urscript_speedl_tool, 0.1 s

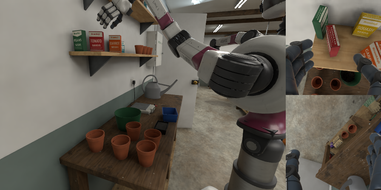R 609 114 1195, 0 100 0, -90 0 -44, 126, tips 0 -75 145, 23 74 147, 0 74 147, -23 74 147. L -177 -156 743, -70 68 21, 28 0 96, 76, tips 0 48 145, 23 -46 147, 0 -46 147, -23 -46 147. Camera 1378, 0 27 96, 100 -2 0

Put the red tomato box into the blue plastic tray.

speedl(in_tool([0.000, 0.000, 0.000, 0.00, 0.00, 0.00]), a=5) # right
rq_move(0) # right
set_thumb([0.000, 0.000, 0.000]) # right
set_index([0.000, 0.000, 0.000]) # right
set_middle([0.000, 0.000, 0.000]) # right
set_ring([0.000, 0.000, 0.000]) # right
speedl(in_tool([0.000, 0.002, 0.043, 0.08, 0.00, -0.08]), a=5) # left
rq_move(130) # left
set_thumb([0.000, -0.090, 0.000]) # left
set_index([0.000, 0.090, 0.000]) # left
set_middle([0.000, 0.090, 0.000]) # left
set_ring([0.000, 0.090, 0.000]) # left
